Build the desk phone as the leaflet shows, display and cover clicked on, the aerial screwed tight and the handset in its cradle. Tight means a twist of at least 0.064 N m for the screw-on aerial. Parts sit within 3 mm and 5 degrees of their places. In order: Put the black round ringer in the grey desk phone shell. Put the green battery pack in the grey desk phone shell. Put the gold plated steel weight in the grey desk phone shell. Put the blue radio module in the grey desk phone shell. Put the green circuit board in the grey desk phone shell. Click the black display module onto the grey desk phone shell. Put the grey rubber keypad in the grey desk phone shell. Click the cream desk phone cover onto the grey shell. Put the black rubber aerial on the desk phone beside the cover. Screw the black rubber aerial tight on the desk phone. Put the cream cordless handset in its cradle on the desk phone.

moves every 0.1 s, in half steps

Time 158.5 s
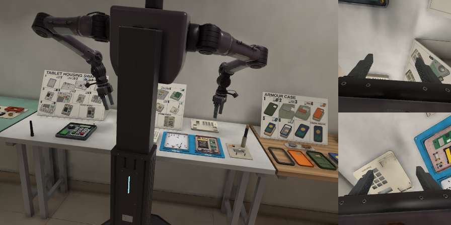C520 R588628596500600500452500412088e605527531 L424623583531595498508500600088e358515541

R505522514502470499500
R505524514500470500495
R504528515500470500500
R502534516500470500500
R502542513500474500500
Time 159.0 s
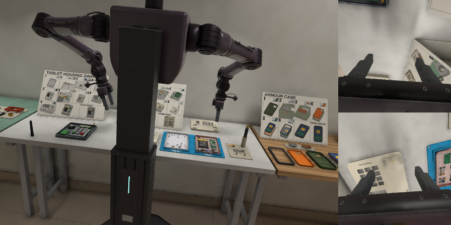C520 R590636601500600500479500402083e601530537 L424623583531595498508500600088e358515541

R504544509502480499497
R503534508503486500500
R501522504501492502500
R500510500500496500500
hold
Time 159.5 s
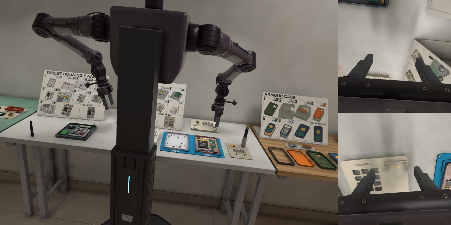C520 R590644603500600500491500400080e597534541 L424623583531595498508500600088e358515541

hold
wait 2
R500496497
R502496496
hold
hold
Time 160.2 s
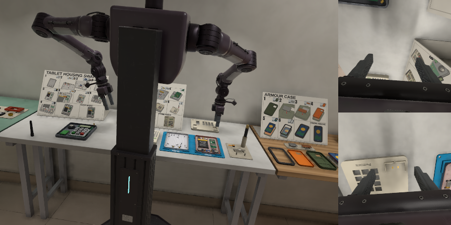C520 R590644603500600500491500400080e598534541 L424623583531595498508500600088e358515541

hold
R499502498500500500490
R498506497
R498508497
R500510497
R500510497
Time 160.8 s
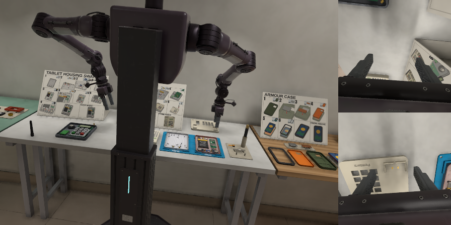C520 R590646603500600500491500400071e597535541 L424623583531595498508500600088e358515541

R498510497
R498510497
R498510497
R499510498
R500510497500500500497
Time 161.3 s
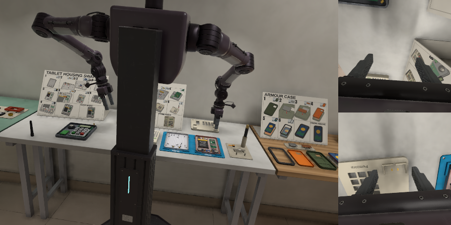C520 R590649603500600500491500400070e596536542 L424623583531595498508500600088e358515541

R500510497500500500497
R500510497
R499510498
R498508497
R500504497
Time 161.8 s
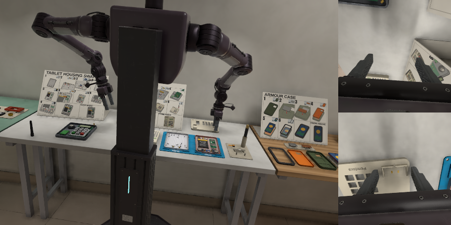C520 R589652603500600500491500400067e594538543 L424623583531595498508500600088e358515541

R500502497
R500502497
R500502497
R500502497
R500502497
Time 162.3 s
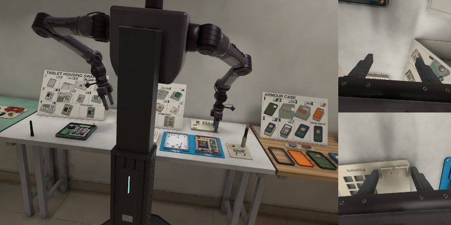C520 R590653602500600500491500400067e594539543 L424623583531595498508500600088e358515541

R502502499
R500502500
R499504498
R500498497
hold
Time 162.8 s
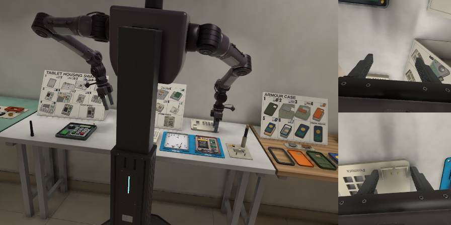C520 R590653602500600500491500400067e594539543 L424623583531595498508500600088e358515541

hold
hold
hold
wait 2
R499498498500500500460
R499498498502500499460
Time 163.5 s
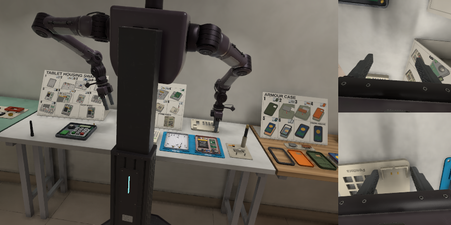C520 R590653603500600500491500400067e593539543 L424623583531595498508500600088e358515541

R500498497502500499460
hold
hold
R500498497500500500460
R502498499500500500490
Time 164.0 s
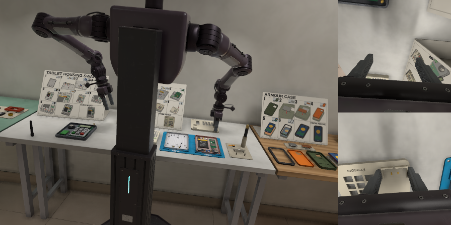C520 R590653602501600500491500400054e594539542 L424623583531595498508500600088e358515541

R502498499501500502490
R499498498500500500490
R499498498500500500500
R499498498
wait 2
R500496497
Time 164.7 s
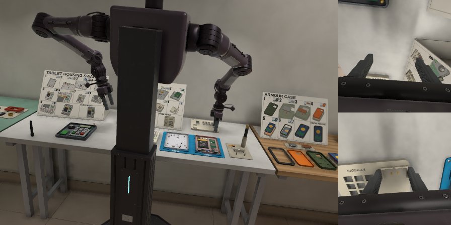C520 R590653603500600500491500400054e594539543 L424623583531595498508500600088e358515541

R500492497
R500484497
R500480497
R499478498
R499476498
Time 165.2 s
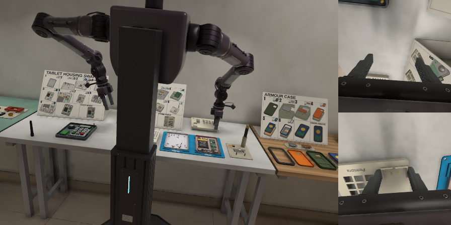C520 R590649603500600500491500400054e596537541 L424623583531595498508500600088e358515541

R500478497
R500482497
R499488498
R499492498
hold
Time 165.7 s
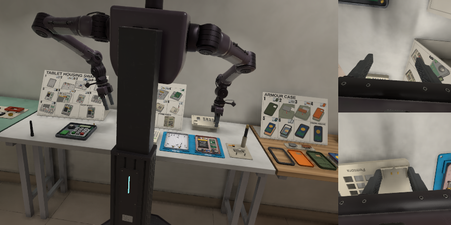C520 R590646603500600500491500400054e597535541 L424623583531595498508500600088e358515541

hold
R500498497
hold
R500496497
R500486493
R500474487501502502500
R500458483501504502500
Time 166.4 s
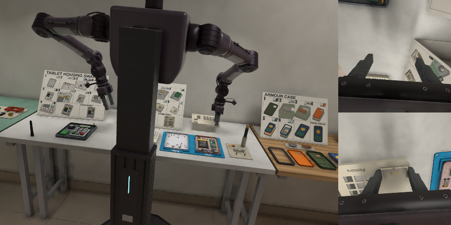C520 R590642601500600501490501400054e599533539 L424623583531595498508500600088e358515541

R501446477500504500500
R498448474500506500500
R494460465498510501500
R492470459498518501500
R490480453500524500500
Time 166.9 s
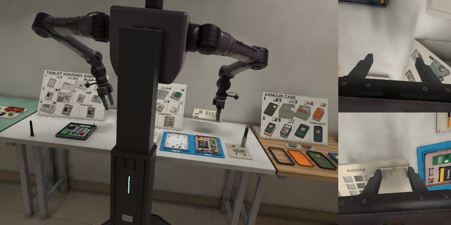C520 R588631592500600500479500402054e606528530 L424623583531595498508500600088e358515541

R486486444500526500500
R480488443501526502500
R479488438501526502500
R479486438498526501500
R476488438498526501500
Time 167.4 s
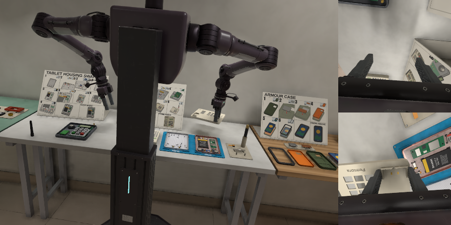C520 R583627577500600500455500411054e611526517 L424623583531595498508500600088e358515541

R476490441500526500500e510486470
R477494445500526500500
R477496452501526502500
R479498458501526502500
R481498464500526500500
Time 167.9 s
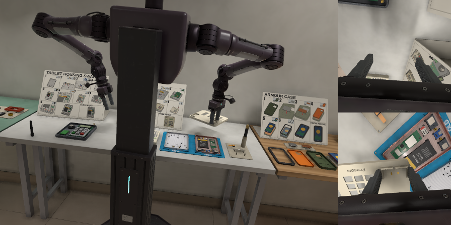C520 R576626564500600501434501425054e613523509 L424623583531595498508500600088e358515541

R481500471498526501500
R481500474498524501500
R479500475500524500500
R478500477502526499500
R479498478501526502500
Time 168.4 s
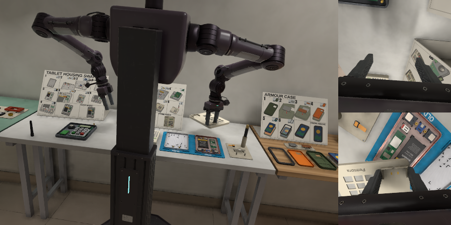C520 R571627557500600500417500444054e614524507 L424623583531595498508500600088e358515542

R479498478501526502500
R476500478500526500500
R476500481500526500500
R474500482500526500500
R472502483500526500500
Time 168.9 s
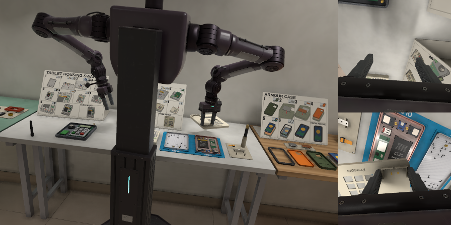C520 R564627552500600500406500466054e613525507 L424623583531595498508500600088e358515542

R472502486500526500500
R473500487501526502500
R473502490500526500500
R471504491500526500500
R472504493502524499500
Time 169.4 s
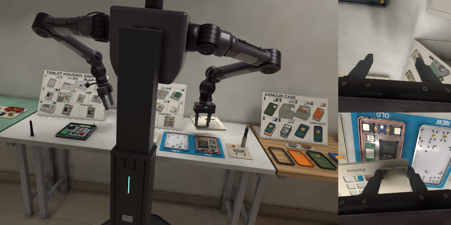C520 R556628550500600500400500491054e612528510 L424623583531595498508500600088e358515542

R473504497502524499500
R477504499500522500500
R483502500501518502500e491506519
R487500500501512502500
R492500499500506500500
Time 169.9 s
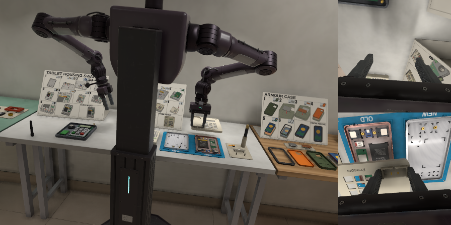C520 R551629550500600500400500508054e611531515 L424623583531595498508500600088e358515542

hold
R502500499502502499500
hold
hold
hold
B498504500
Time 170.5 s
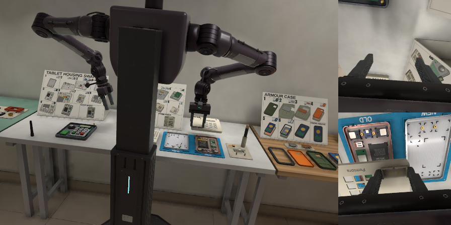C520 R551629551500600500400500509054e610531515 L424623583531595498508500600088e358515542

B495512500
B491520500
B487528500
B484536500
R493496498 B481542500
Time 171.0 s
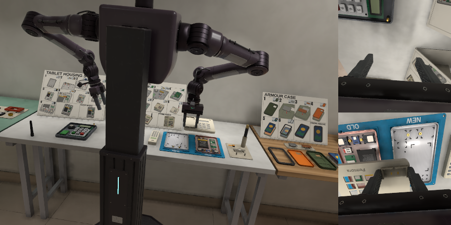C520 R538629547500600500400500509054e597531512 L412623580530595498508500600088e345515538

B478548500
B476553500
B475556500
B473559500
B472561500
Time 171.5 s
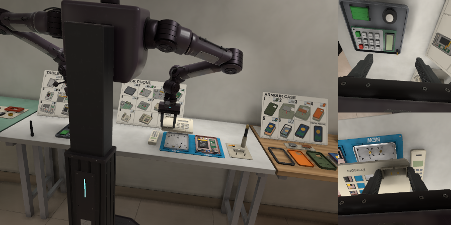C520 R507629540500600500400500509054e566531504 L380623572531595498508500600088e314515530

B472561500
B472561500
B473560500
B474557499
B476553500
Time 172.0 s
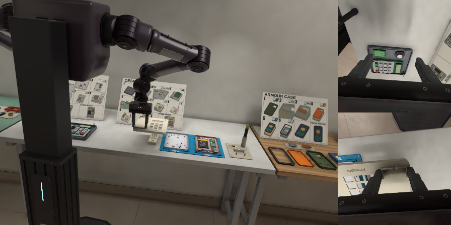C520 R471629531501600500400501509054e531532495 L344623563531595498508500600088e278515522

B478548500
B481542500
B484536500
B487529500
B490522500
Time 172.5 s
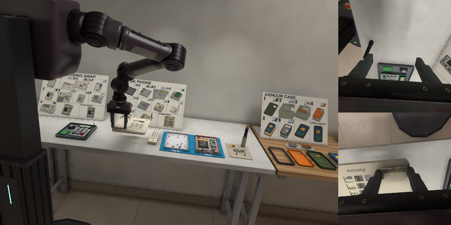C520 R447629525501600500400501509054e507531489 L321623557531595498508500600088e255515516

B494513500
B498505500
hold
hold
hold
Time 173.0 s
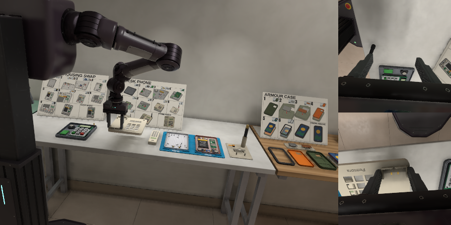C520 R445629524500600500400500509054e503531488 L318623557531595498508500600088e251515516

hold
hold
hold
hold
hold
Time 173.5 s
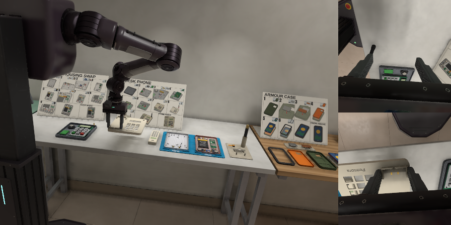C520 R444629524500600500400500509054e503532489 L317623557531595498508500600088e251515515

R490500500
R477500502
R464498505
R450498507
R440500510
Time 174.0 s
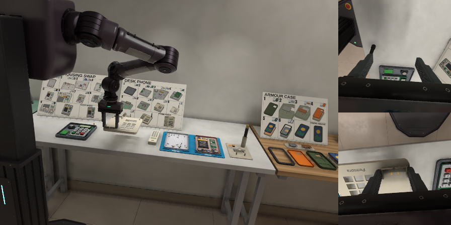C520 R436629525500600500400500509054e500536496 L317623557531595498508500600088e251515515

R436502510
R438502511
R441502511e456514562
R441502511e453502567
R441502511e450498567
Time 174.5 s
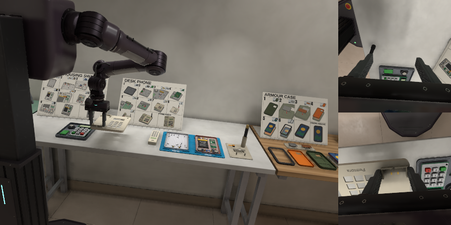C520 R419630529501600500400500509054e488542513 L317623557531595498508500600088e251515515

R443504510e448498561
R443504510e447504549
R444504512e447512539
R444506509e445504540
R446506510e445494543
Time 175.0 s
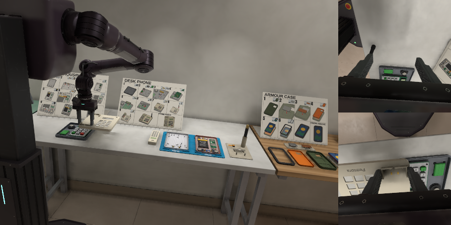C520 R403632533501600500400501509054e473543526 L317623557531595498508500600088e251515515

R447506512e446498535
R448506511e449508525
R450506510e448510521
R447508509
R447510509
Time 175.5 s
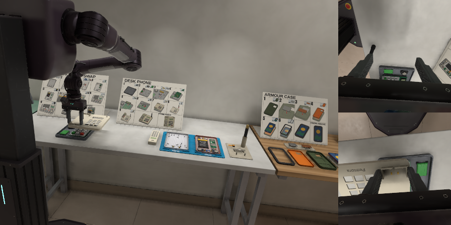C520 R388634537501600500400501509054e458544534 L317623557531595498508500600088e251515515

R448510511
R450510510
R450516510
R453522510
R462524509
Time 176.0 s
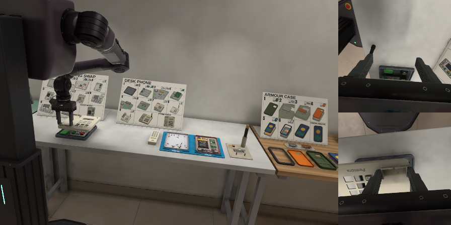C520 R374639540501600500400501509054e444548536 L317623557531595498508500600088e251515515

R470524507
R481518504
R490510500
R496504498
hold
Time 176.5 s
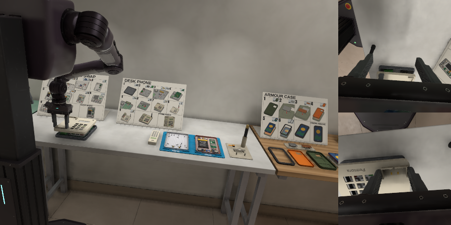C520 R369643542501600500400500509054e438550535 L317623557531595498508500600088e251515515

hold
R506504501498498501500
R507510502
R506510501
R504508499
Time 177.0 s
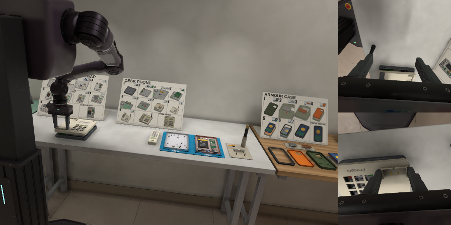C520 R369645542500600499400500508054e439551535 L317623557531595498508500600088e251515515

R503506500
R502502499
R500500497
hold
hold
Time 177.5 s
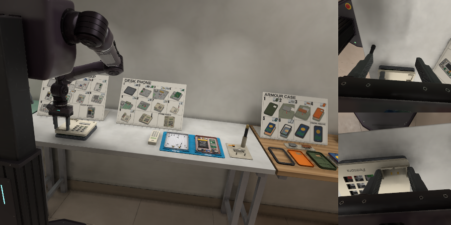C520 R369647543500600499400500508054e439551535 L317623557531595498508500600088e251515515

hold
R502498499
R502500499502502499500
R502502499
R502502499
R502502499
R503502498
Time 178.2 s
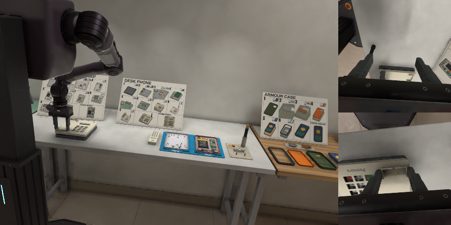C520 R369647543500600500400500509054e438552535 L317623557531595498508500600088e251515515

R503502498
R503502498
R502502499
hold
R500502497
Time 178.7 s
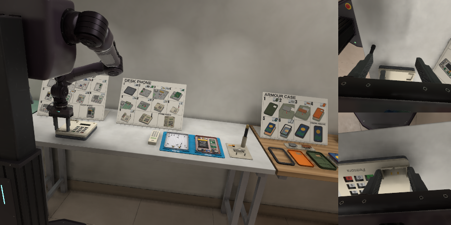C520 R370648543500600500400500509054e438552534 L317623557531595498508500600088e251515515

hold
R502502496
R502502499
R502502499
R500502497
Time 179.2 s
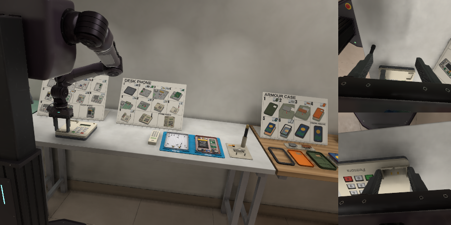C520 R370649543500600500400500509054e438552534 L317623557531595498508500600088e251515515

hold
R502502499
R502502499
R502498499
hold
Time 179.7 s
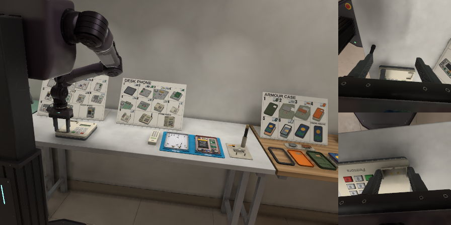C520 R370650543501600500400501509054e438553534 L317623557531595498508500600088e251515515

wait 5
R500500497
hold
R500502497
R502504496
hold
R500504497
R500504497
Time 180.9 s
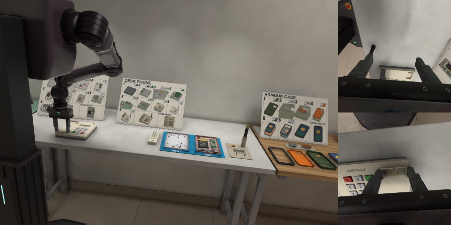C520 R370650543500600500400500509054e438553534 L317623557531595498508500600088e251515515

R500506497
hold
hold
R500508497
R500510497
hold
R500512497
R500514497
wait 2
R500512497
R499508496
R499504496
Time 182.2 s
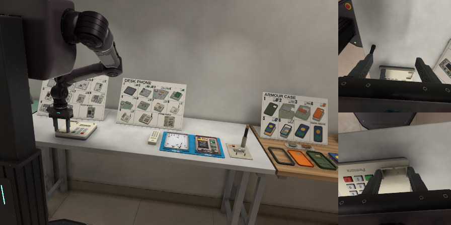C520 R370650543500600500400500509054e438553534 L317623557531595498508500600088e251515515

R500500497
R500498497
R500496497
R500494497
hold
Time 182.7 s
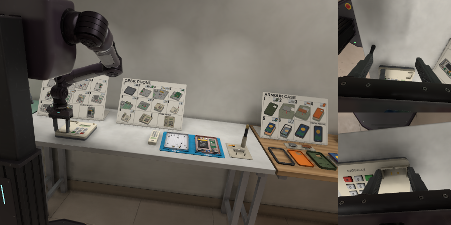C520 R369650543500600500400500509054e438553534 L317623557531595498508500600088e251515515

R502494499
R503494500
R503494500
hold
hold
R503498498
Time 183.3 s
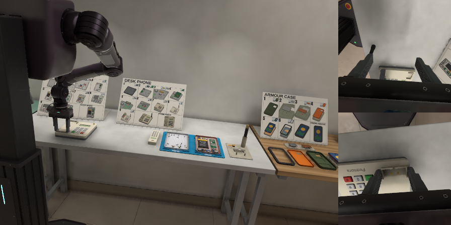C520 R369649543500600499400500509054e438553534 L317623557531595498508500600088e251515515

R503500498
hold
R500500497500500500514
R500500497500500500513
hold
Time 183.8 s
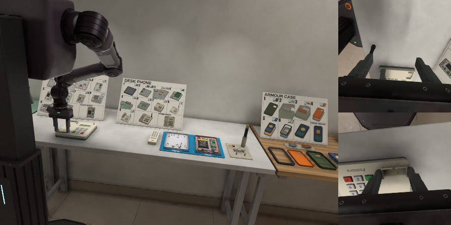C520 R369650543500600500400501509054e438553534 L317623557531595498508500600088e251515515

hold
hold
R502498499
hold
hold
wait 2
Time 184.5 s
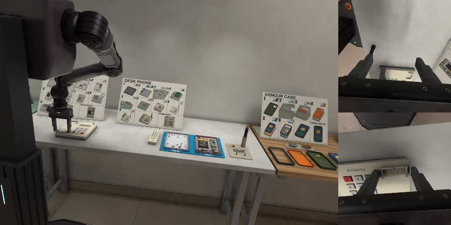C520 R369650543500600500400500509067e438553534 L317623557531595498508500600088e251515515

R503486498
R503472498
R503466500
R507464500 L502498496500498500495
R527452503 L508500491500492503500
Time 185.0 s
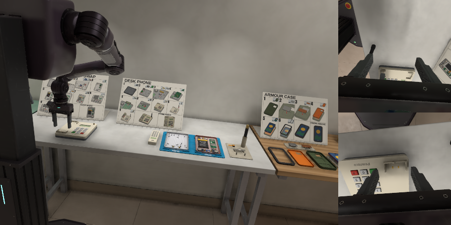C520 R371642543500600500400500509067e440551535 L317623556531595498506500600088e251515515

R549442506e548468511 L514504485498486507500
R570450510 L516504481498484507495
R581464515e570460503 L516504481499482508500
R585480514e570454500 L516504481499482508495
R587490513500498500500e570464490 L513504480498482507500
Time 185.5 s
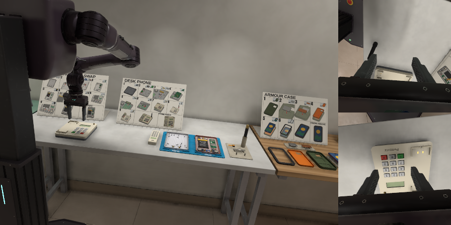C520 R391632547500600500400500509067e458541536 L321625552524597501490502599073e252516517

R587496513e569478479 L511504482498482507495
R585498514e567482473 L513504480498482507500
R585498517e563480471 L515504479498482507495
R585498517e559480469 L515504479498484507500
R584496515e555480467 L516504481499484508495
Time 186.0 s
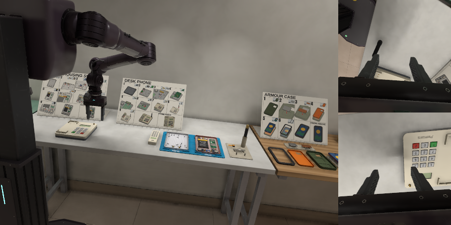C520 R414631551500600500400500508067e477535528 L325626547517599502473503596058e253518521

R584494512e553478463 L513504480499482508500
R584496512 L513502480498482507495
R584498512 L515504479498482507500
R585498517 L516504481498482507495
R585496517 L514504482498484507500
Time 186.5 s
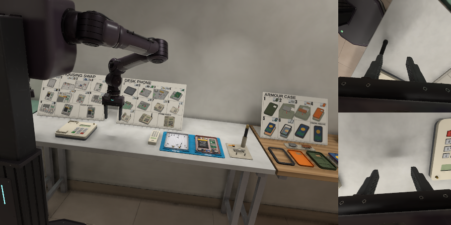C520 R437630555500600500400500508067e490529517 L328628542510599502457502590048e257520528

R585496517 L514504482498484507495
R585496517 L513504480497482510500
R585498517 L513504480497482510497
R582498516 L514504482498482507500
R564498512 L513504480498482507500
